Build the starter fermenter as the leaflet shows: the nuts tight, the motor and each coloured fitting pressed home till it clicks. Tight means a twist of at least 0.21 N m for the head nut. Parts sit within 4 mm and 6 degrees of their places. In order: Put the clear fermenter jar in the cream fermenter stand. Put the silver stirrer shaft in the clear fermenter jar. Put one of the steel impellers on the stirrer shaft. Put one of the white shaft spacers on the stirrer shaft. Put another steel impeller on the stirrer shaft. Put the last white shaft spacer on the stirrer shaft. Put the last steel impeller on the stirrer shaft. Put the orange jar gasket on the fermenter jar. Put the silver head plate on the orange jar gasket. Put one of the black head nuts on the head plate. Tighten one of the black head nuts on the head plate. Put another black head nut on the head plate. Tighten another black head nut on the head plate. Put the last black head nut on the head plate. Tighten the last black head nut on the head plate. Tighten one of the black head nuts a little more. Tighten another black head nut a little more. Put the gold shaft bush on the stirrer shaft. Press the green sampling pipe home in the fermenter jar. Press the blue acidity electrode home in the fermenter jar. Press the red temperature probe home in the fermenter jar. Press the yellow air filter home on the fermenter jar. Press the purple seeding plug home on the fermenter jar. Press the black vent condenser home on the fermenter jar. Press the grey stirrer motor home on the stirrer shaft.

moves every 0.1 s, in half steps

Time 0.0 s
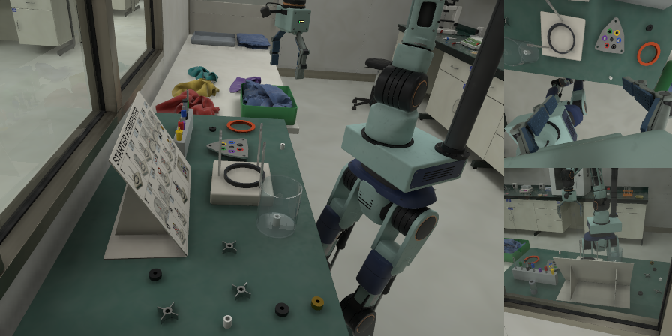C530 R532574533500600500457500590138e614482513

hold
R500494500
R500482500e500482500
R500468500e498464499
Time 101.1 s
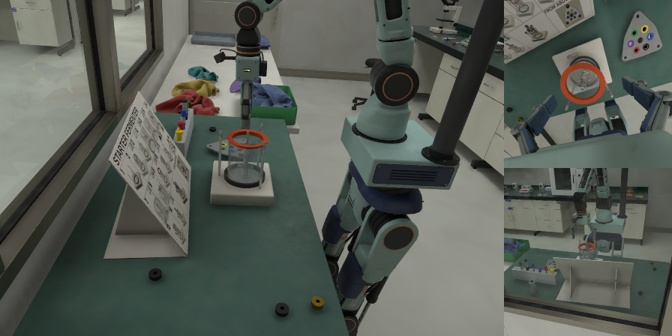C530 R503601503504600498504501600137e568477491

R475512597502498501500
R472526595500496503500
R474532595
R476534596500498503500
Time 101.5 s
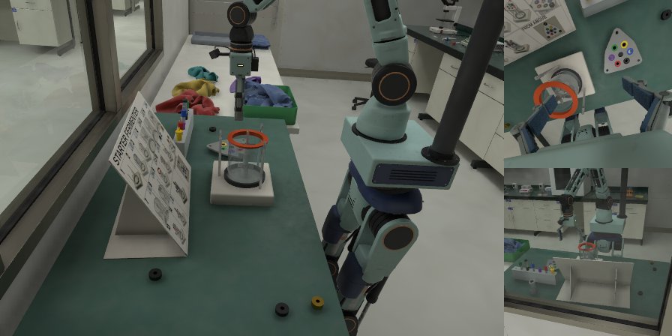C530 R498606524503600498502502600137e559481498

R478538593
R479544585503496502500
R480556584
R484568582502498504500
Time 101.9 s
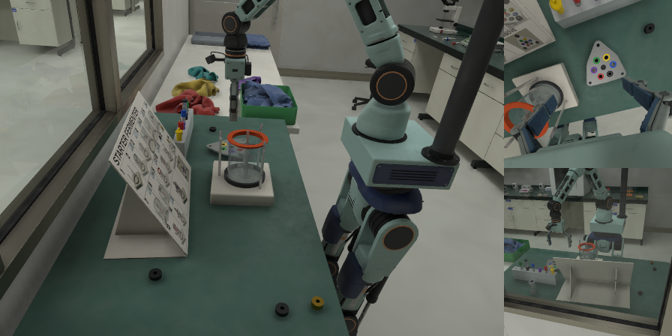C530 R493616544503600499500501600137e549489509

R487580567502498504500
R488588551502496504500
R493590534
R497584522502498504500
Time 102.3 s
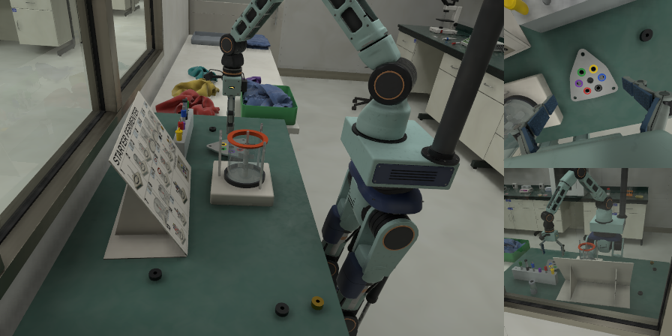C530 R491634556501600499498501600137e539501520

R499566509
R499546502
R498524499
R498508499
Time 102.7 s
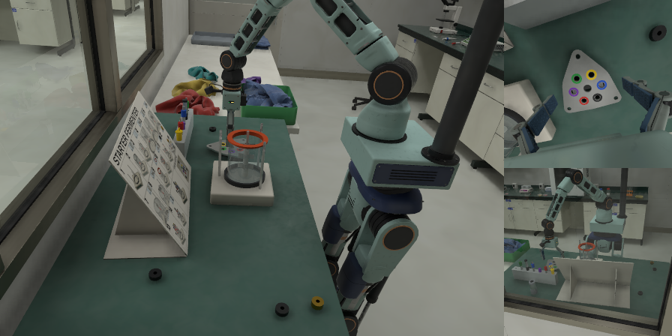C530 R491645557500600500497500600137e535507524

hold
hold
R501514498
R501530496
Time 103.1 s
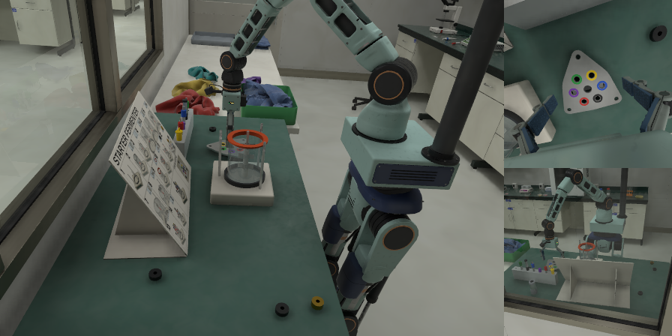C530 R491646557500600500497500600137e535508524

R500538497
R498536499
R498530499
R500522497
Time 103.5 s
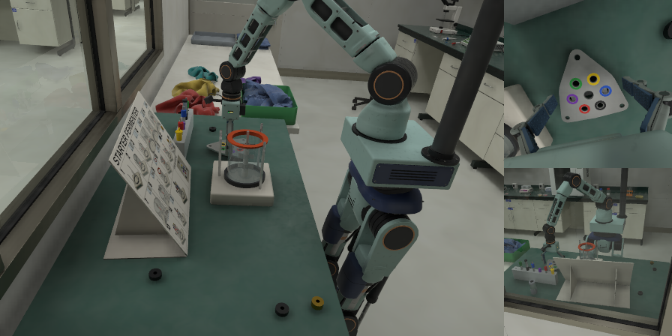C530 R490654556500600500497500600137e532513525

hold
R501502498
R500500500500498500481
hold
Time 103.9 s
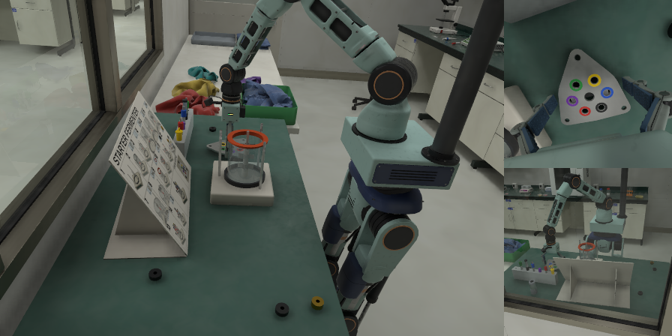C530 R490655556500600500496500600137e531513526

R500500500500500500500
hold
hold
hold
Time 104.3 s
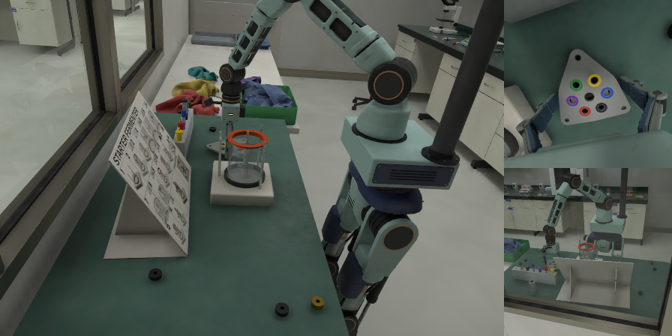C530 R490655556500600500496500600129e531513526

hold
hold
R500502500500500500515
hold
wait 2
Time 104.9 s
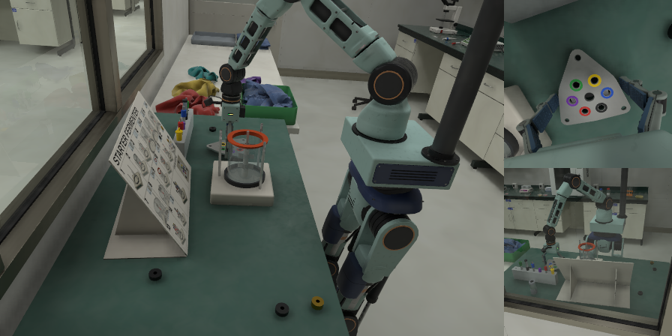C530 R490655556500600500496500600129e531513526

hold
hold
hold
hold
R503498500
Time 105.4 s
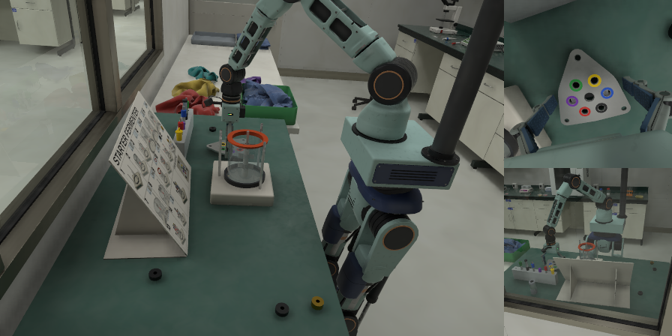C530 R490655556500600500496500600138e531513526

R507498500
R506500502500500500480
R502500501
hold
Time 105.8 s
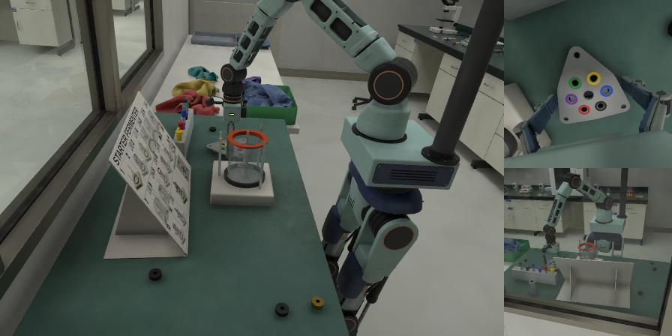C530 R491655556500600500496500600133e532513526

R500500500
hold
hold
hold
hold
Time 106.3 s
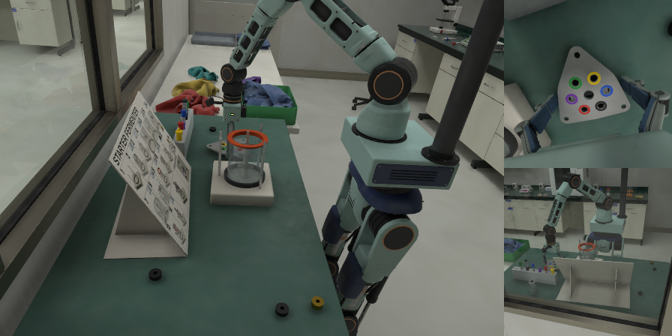C530 R491655556500600500496500600132e532513526

R500494500
R500486500
R498480499
R500480500
